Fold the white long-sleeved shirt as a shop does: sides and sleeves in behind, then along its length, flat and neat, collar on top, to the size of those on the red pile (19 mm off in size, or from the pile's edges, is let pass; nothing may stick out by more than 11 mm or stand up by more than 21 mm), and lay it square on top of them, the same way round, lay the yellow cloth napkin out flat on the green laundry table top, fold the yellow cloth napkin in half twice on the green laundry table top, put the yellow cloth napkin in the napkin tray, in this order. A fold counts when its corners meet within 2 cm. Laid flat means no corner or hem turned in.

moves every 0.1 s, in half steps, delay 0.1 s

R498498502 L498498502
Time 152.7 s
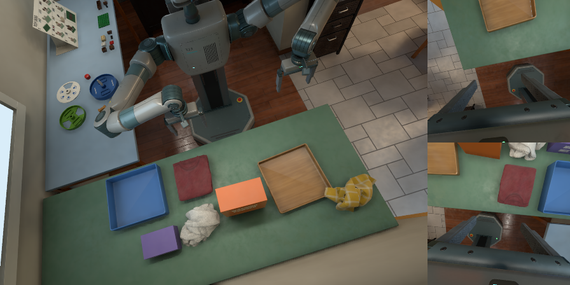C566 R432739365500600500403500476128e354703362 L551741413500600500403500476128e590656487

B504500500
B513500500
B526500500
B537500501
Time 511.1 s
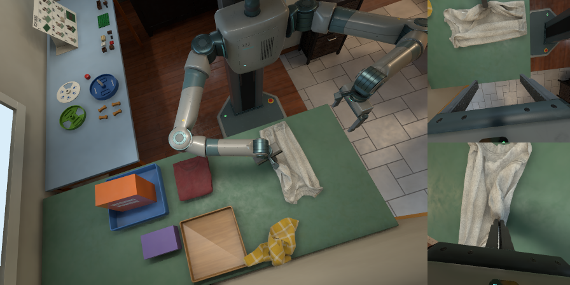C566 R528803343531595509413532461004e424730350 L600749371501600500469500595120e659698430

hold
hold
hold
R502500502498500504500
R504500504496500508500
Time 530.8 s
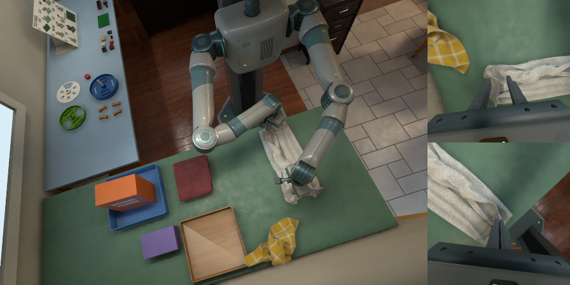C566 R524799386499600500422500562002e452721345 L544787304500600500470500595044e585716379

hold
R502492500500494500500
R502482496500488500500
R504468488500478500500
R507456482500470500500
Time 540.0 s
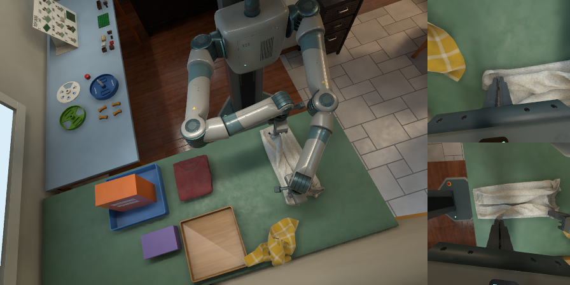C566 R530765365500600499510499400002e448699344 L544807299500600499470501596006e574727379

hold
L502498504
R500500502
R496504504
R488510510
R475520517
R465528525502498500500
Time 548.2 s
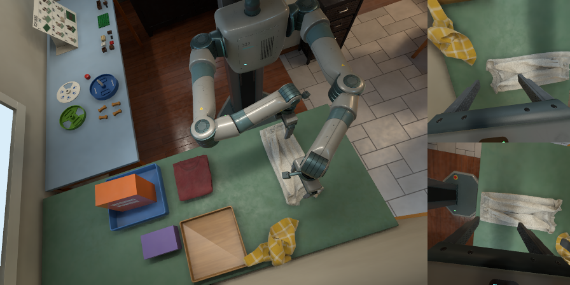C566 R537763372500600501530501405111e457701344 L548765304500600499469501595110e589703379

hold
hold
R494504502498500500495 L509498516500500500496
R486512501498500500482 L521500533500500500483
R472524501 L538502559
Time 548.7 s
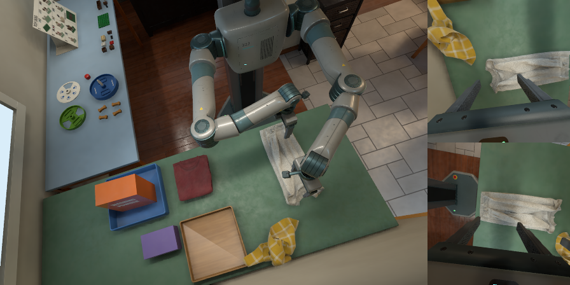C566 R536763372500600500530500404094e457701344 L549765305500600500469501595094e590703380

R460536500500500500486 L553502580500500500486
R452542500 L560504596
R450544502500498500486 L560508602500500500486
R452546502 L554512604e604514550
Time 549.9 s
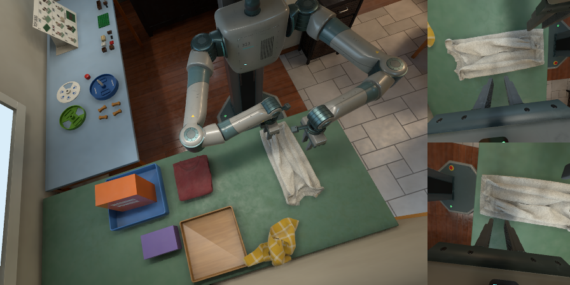C566 R521785372500600499530500405023e441715345 L563774353501600498470502595023e633711400

R494532506500500500491 L470558613502500500491
R494534504 L470564605502500500500
R494536504500500500494 L472570597502500500494e506548510
R494540502 L479576583
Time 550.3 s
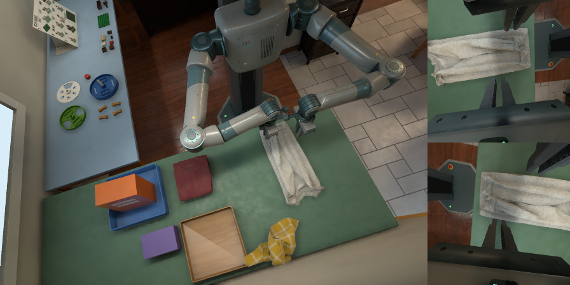C566 R520791372499600500530500405005e440719345 L558784372501600498470502595005e636718403

R496546502500500500495 L483580567502500500495
R500558502 L488584544
R502566502 L493586526
R502560502 L498572510
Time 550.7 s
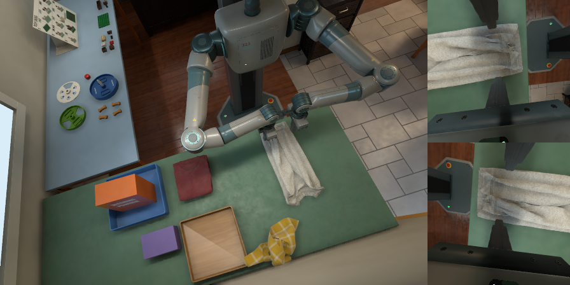C566 R520800372499600500530500405000e440725346 L555799383501600499470501595000e636728405

R500548502e498524506 L500552504
R498528502 L500528502
hold
hold
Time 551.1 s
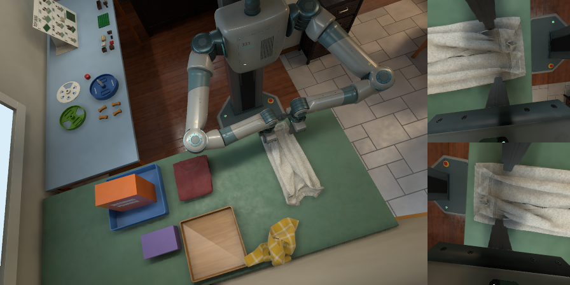C566 R520808372499600500530500405000e440730347 L555808383501600499470501595000e636734407

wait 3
R500498502 L498498500
L498500498
hold
hold
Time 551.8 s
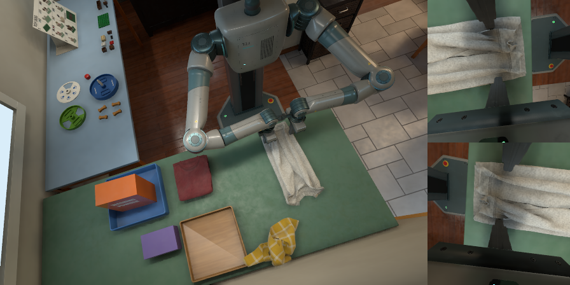C566 R520808372499600500530500405000e440730347 L555808383501600499470501595000e636734407

hold
R500500502
R500506502 L500504502
R500512502 L500510502
R500516502 L500514502
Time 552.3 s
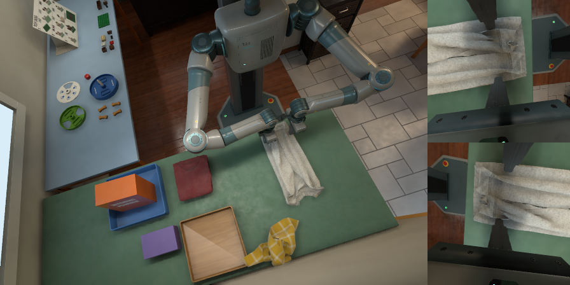C566 R520808372499600500530500405000e440730347 L555808383501600499470501595000e635735407

R500514502 L500512500
R500510502 L500510500
R500506500 L500506502
R500504500 L500506502
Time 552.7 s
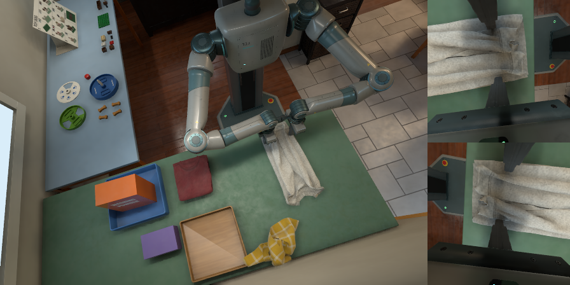C566 R520811372499600500530500405000e440732348 L555811383501600499470501595000e635736407

R498504502 L498504504
R494502510 L498502510
R489502516 L495502520
R485502521 L495502526
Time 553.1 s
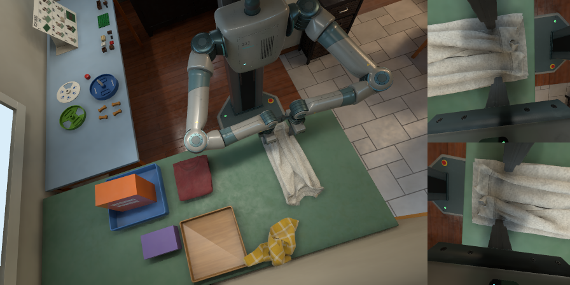C566 R520811373500600500530500405000e440732348 L555811383501600499470501595000e635736407

R483502523 L495502528
R481502525500500500500 L495502528
R481502525 L495502530
R481502525 L495502530
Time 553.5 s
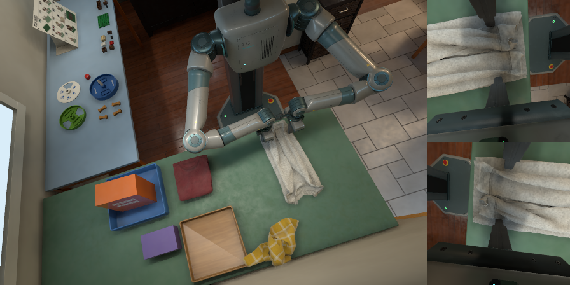C566 R517811376500600500530500405000e438733348 L554811387501600499470501595000e635737408

R481502525 L495502530
R483502525 L495502528
R487502528 L495502528
R489502528 L493502528
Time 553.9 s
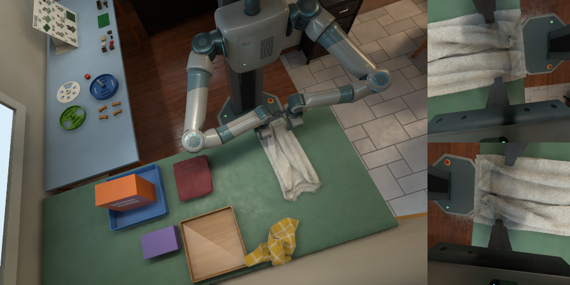C566 R515811380500600499530499405000e436734349 L553811391501600498470502595000e636739409

R489504528 L493502530
R489504528 L493502530
R489502528 L493502528
R489502528 L493504528
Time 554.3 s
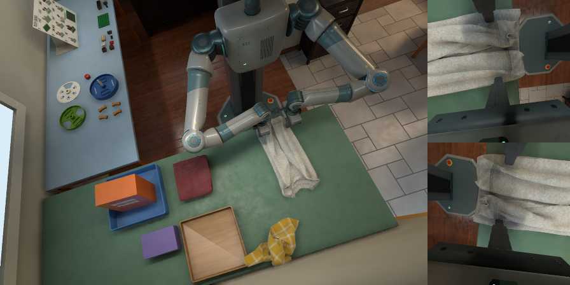C566 R513811384500600499530499405000e437735349 L552811396501600499470501595000e635740409

R489502526 L493502526
R491502520 L495502520
hold
hold
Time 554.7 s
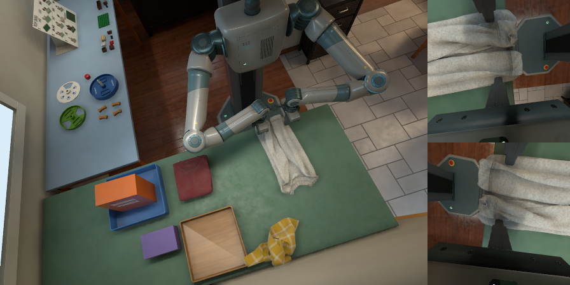C566 R512811388500600499530499405000e437737349 L551811399501600499470502595000e634741409

hold
hold
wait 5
R498488504 L500488504
R498472504 L502472504502500500500
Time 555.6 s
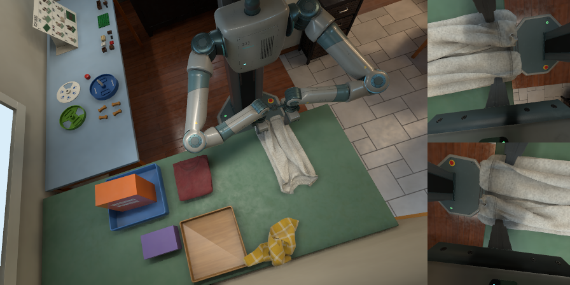C566 R512811388500600500530500405000e437737349 L551811400501600499470501595000e634741409

R498448504 L500446504
R500430500500500500514 L500428500502500500514
R506424488 L502422488
R515424471500500500523 L507424470502500500517
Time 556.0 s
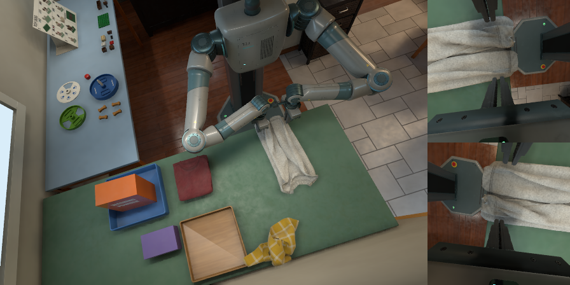C566 R512802388500600500530500405014e438732348 L551802400500600500470500595014e635737407

R522428449 L516428451
R527432427502500502512 L523434433500500500512
R530436407 L529440411
R534440393500502500512 L534448397500500500512
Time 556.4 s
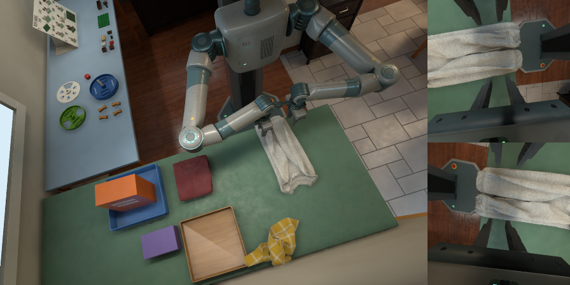C566 R516790378499600500530500405038e438722346 L554790390500600500470500595038e636727405

R538448387 L538456385
R542458386498500500510 L539462381500500500510
R544472388 L536472383
R542484392 L534482387
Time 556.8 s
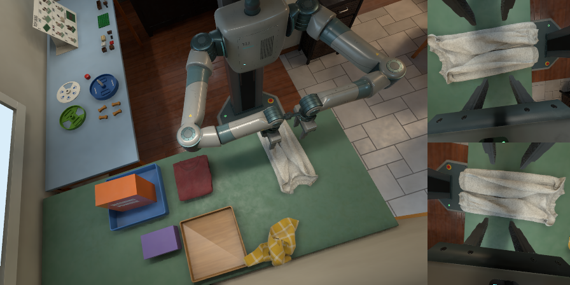C566 R523782358499600501530501405060e439715345 L560783370500600501470499595060e638720405

R536496397e530494497 L530492395
R530504399 L528498401
R530508401498500498500 L526506405
R532514401 L524514407
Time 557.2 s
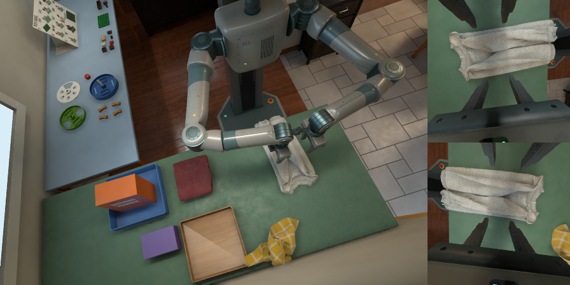C566 R529781340499600501530501405060e444713344 L566781352500600502470498595060e634717402

R532520403 L526520405
R532528405 L526526405
R532534407e560514500 L526534407
R529538413 L521538411e451512468
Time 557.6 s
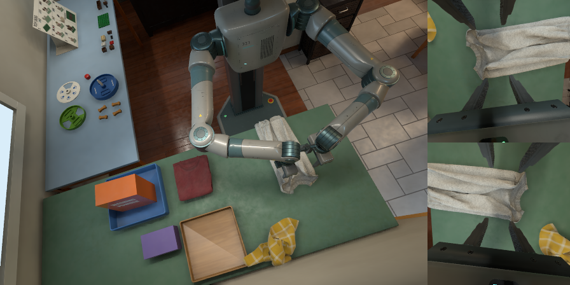C566 R535785323500600502530502405060e451714344 L570785335500600502470498595060e629718397

R523532431 L517534429
R514524452 L510522450
R507514476 L503512476
L500506492
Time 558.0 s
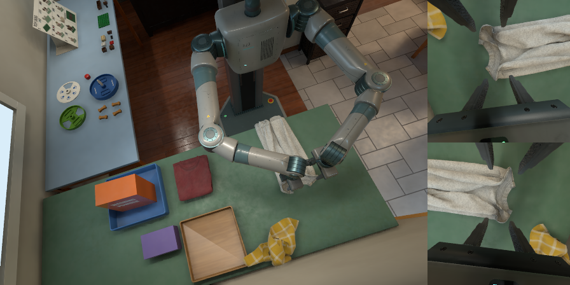C566 R539790311500600501530501405060e460717345 L573791323500600502470498595060e622719393

hold
hold
hold
hold
hold
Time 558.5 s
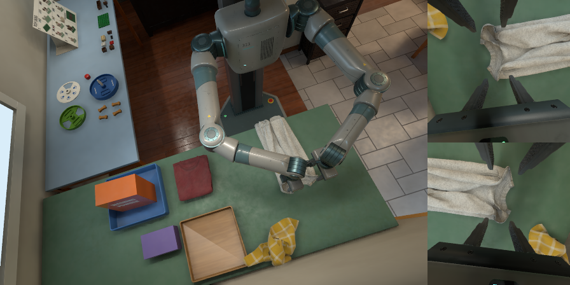C566 R539791310500600500530500405060e461717345 L573791322500600501470499595060e621720392

hold
L498498504
hold
hold
L500498502
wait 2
R500504496 L500504500500500500503
R500512492502500500503 L500512496500500500493
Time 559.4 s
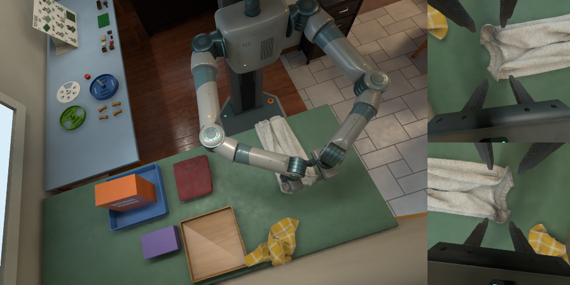C566 R539791310500600500530500405060e461717345 L573791322500600501470500595060e621720392

R501528486504500502500 L502526492502500500500
R501542482506500502493 L504536490504500502497
R501552484506502502500 L504548492506498502500
R500558490 L504552494
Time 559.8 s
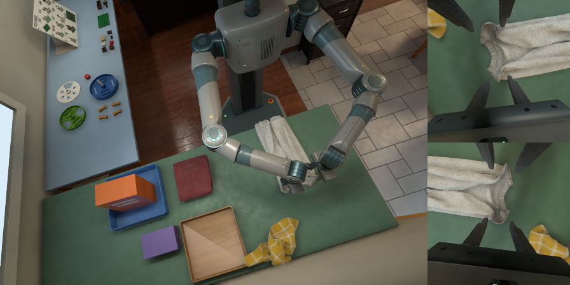C566 R539795308499600502530503405059e464720345 L574795321500600502470498595050e619722392

R498560498502500500500 L502554498502500500500
R498556504e520530509 L500552500
R500544506 L498544502500500500500
R500530504 L498530500
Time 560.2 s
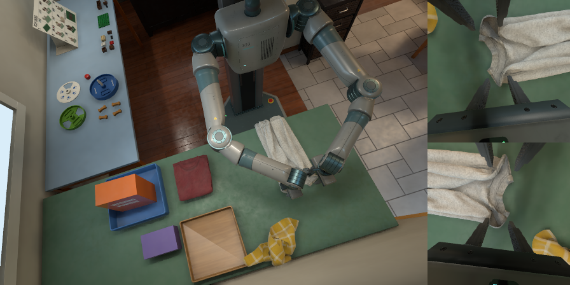C566 R539806306498600505530505405056e467726347 L574805320499600504470495595050e616727391

L500518502
hold
hold
hold
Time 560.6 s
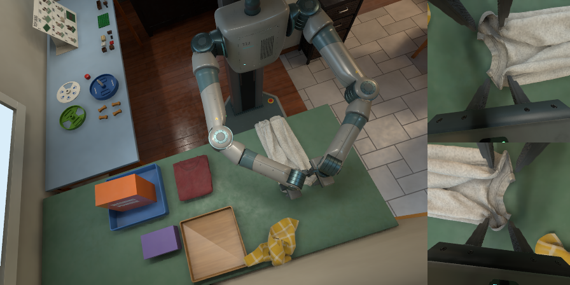C566 R539810307498600505530505405056e468727347 L574809320499600504469495595050e615729391

R498500502 L500500502
R498504502 L500506502
R500508502 L500514502
L498514502
R500502502 L498510502
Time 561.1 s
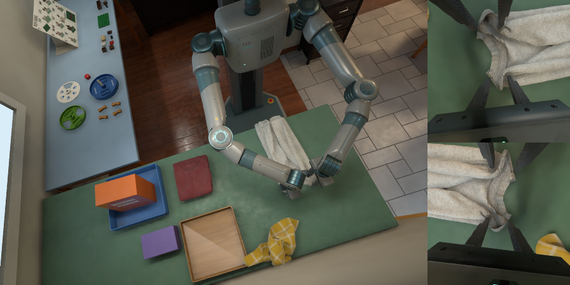C566 R539810307498600505530505405056e468728347 L574811320499600504469496595050e615730391

L500506502
R498500502500500500493 L500506504500500500493
hold
hold
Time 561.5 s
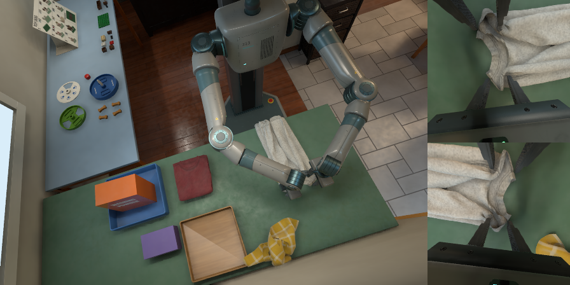C566 R539811307498600505530505405049e468728347 L574812320499600504469495595050e614731391

L500502502500500500490
R500502500
L500504502498500498503
R500504500498500500490 L500504502498500498495
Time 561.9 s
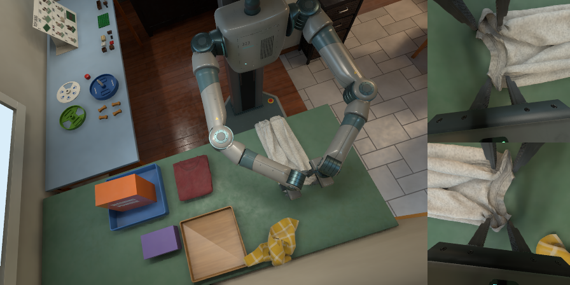C566 R539811307498600505530506405049e468728348 L574812320498600505469495595041e614731391

R500502502498500500490 L500504502498500500490
hold
R498504502 L500504500500500500503
R498504500500500500493 L500504502500500500496
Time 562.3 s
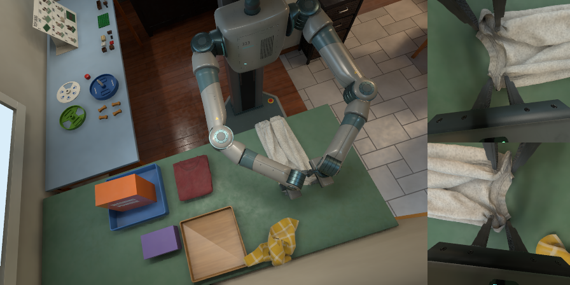C566 R539811307498600505530505405040e468728348 L574812320498600504469495595034e614731391

hold
hold
hold
R500504500498502500493 L500504500498500498491
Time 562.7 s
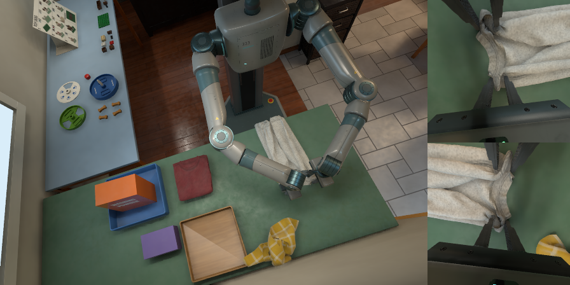C566 R539811307499600506530506405033e469728348 L574812320498600505469495595031e614731391

L500504502500500498490
R498504500498500500492 L500504500500500500494
hold
R498504500500500500492 L500504500498502500492
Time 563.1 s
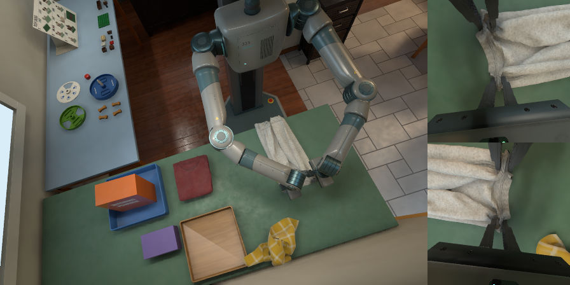C566 R539811307499600505530505405020e469728348 L574812320499600505469495595018e614731391

hold
R498504502500500502493 L500504502498500498495
R498504502498500502493
L500504502500500500500
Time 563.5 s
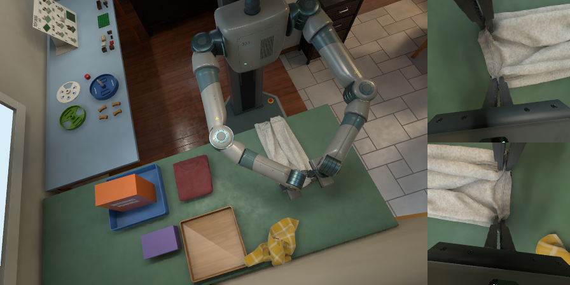C566 R539811307498600505530506405007e469728348 L574811320499600504470496595007e614731391

hold
R498504502
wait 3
R500502502
hold
R498504502
hold
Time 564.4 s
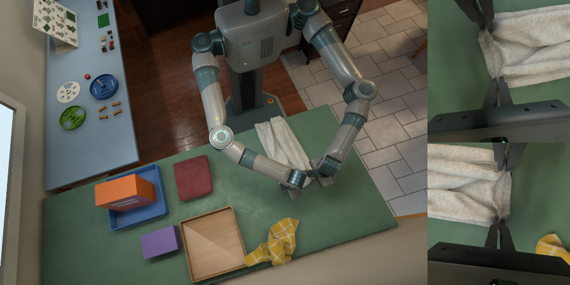C566 R539811307498600505530505405007e469728348 L574811320499600504470495595007e614731391

R498504502
L500502502
hold
L500504502
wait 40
R498498506 L500496504
R496490512498500498500 L498488508496500498500
R493476520494500496500 L497470514494500498500
R491462530492500496500 L495454522492500498500
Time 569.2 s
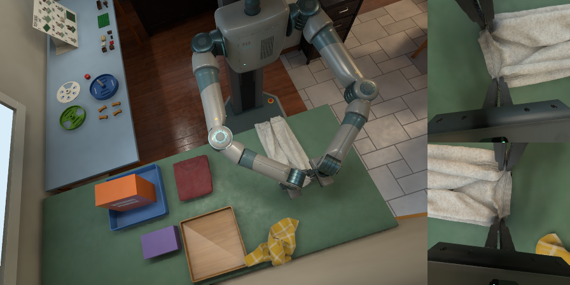C566 R539810308499600504530504405006e468728347 L574811320499600503470497595006e615731392

R491450538494500498490 L493444530494500498500
R488444542496500498500 L489444534496500498500
R486446544 L489448536498500500490
R484452541 L489454536500500500500
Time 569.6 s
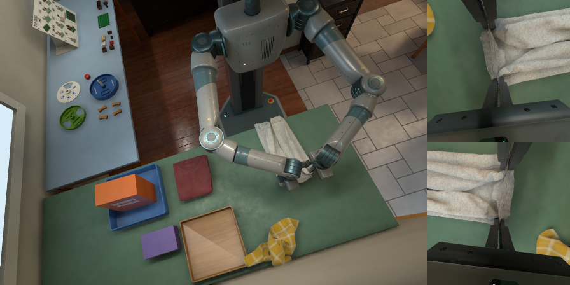C566 R538802314501600500530500405005e459724346 L573802325501600499470501595006e621727394

R485462533 L491462532
R491474524 L491474528
R493486514 L495486518
R498494508
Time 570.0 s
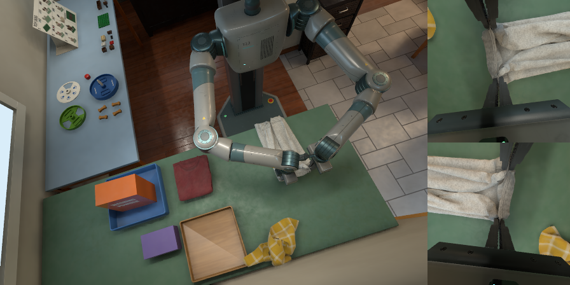C566 R535796319501600500530500404005e454721345 L571796330501600499470501595005e625724396

hold
hold
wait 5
R498492506 L498492508
R498484512 L495484516
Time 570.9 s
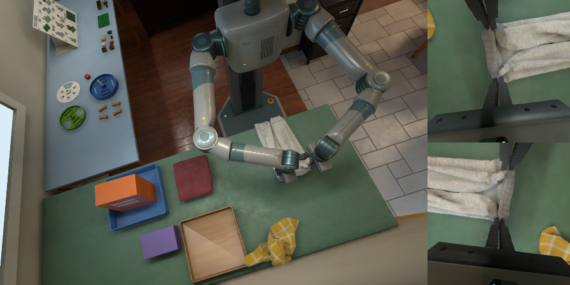C566 R535795319501600500530500405005e454721345 L571796330501600500470501595005e625724396

R495472522 L491472526
R493462532 L489462536
R490454540500498502500 L486454546
R488452546 L486450550
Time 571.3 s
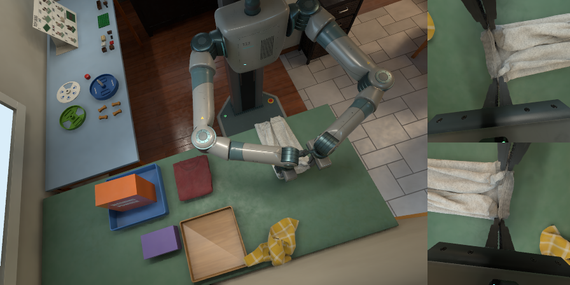C566 R535792322501600500530500404005e452719345 L570792334501600499470501595005e627723397

R486452548e486472497 L486448552e518474507
R486454550 L486448550
R484454549 L484452549
R484456551 L484454549
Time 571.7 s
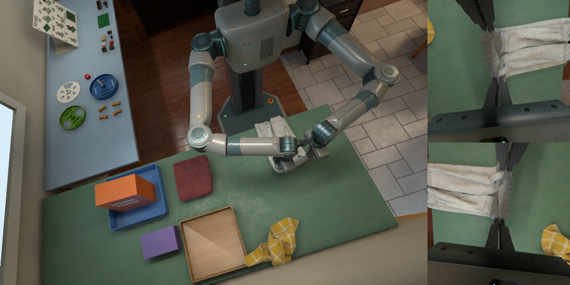C566 R533784330500600499530499405005e448715344 L567783342501600499470501595005e631718399

R484458551 L482458549
R484462549 L486462548
R484470539 L490470540
R489478528 L493480528
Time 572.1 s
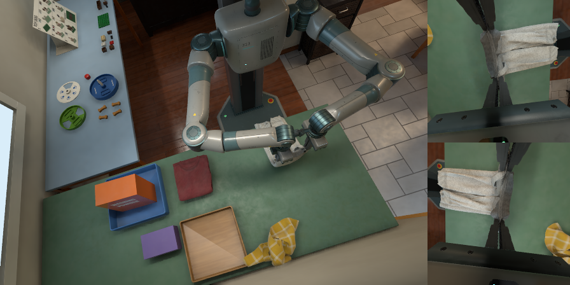C566 R530777338500600500531500405005e445711344 L565776350501600499470501595005e633715400

R493488516 L495488516
hold
hold
hold
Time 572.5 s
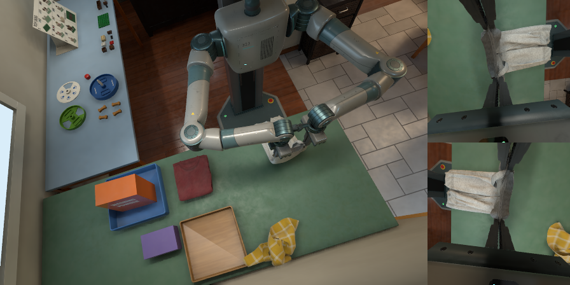C566 R529774342500600500531500405005e444710344 L564773354500600500470501595005e634714401

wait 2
B496500500
B485500500
B470499501
B457499501
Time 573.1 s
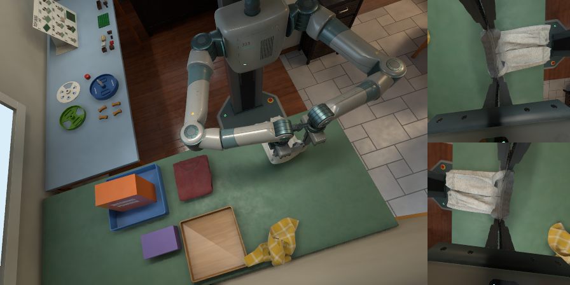C566 R528775343500600501530501405005e443710347 L563774355500600500470500595005e633714403

B448499501
L498496506 B445499501
B449499501
B458499501
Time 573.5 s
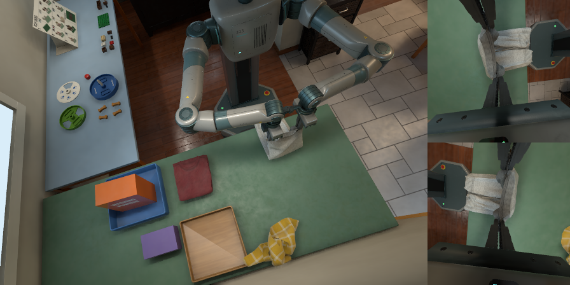C566 R522773365500600500531500405005e437710367 L557773377501600499469501595005e627713424

B471499501
B487500500
hold
hold
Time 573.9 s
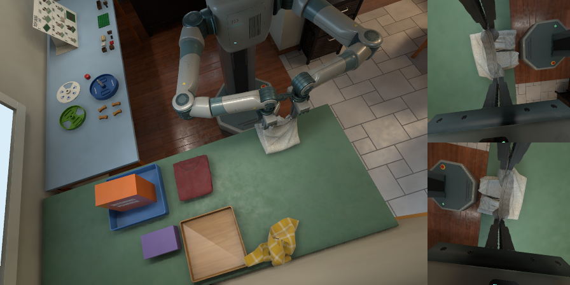C566 R518774378500600500531500405005e434710380 L553773390501600499469501595005e623714437

hold
hold
hold
hold
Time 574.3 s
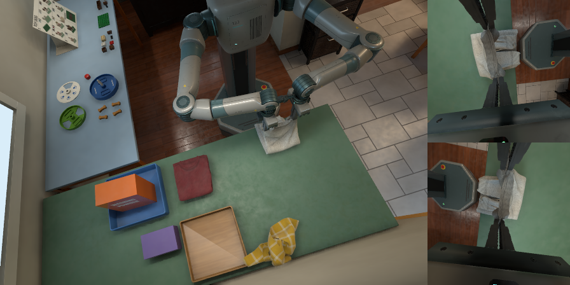C566 R519774377500600500531500405005e433710379 L554774389500600500469500595005e623714437

hold
hold
hold
hold
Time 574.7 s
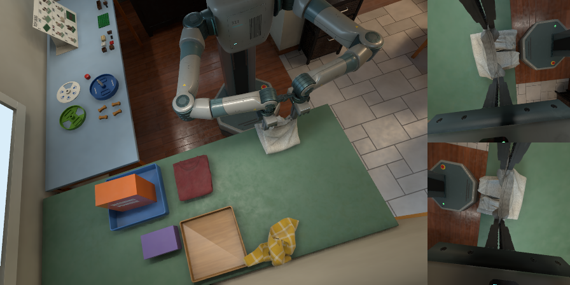C566 R518774377500600500531500405005e433710379 L553774389500600500469500595005e623714437

hold
hold
hold
R498502504496500498500 L498500504496500498500
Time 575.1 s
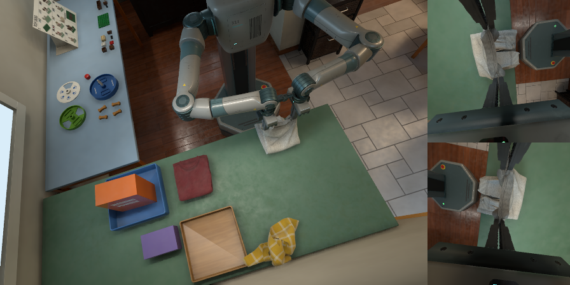C566 R518774377500600500531500405005e433710379 L553773389501600500469501595005e623714437

R496504508490500498500 L498504508490500498500
R489512514480500493500 L495512514480500493500
R487518518472500491500 L495518520472500491500
R487524520466500489500 L491524522466500489500
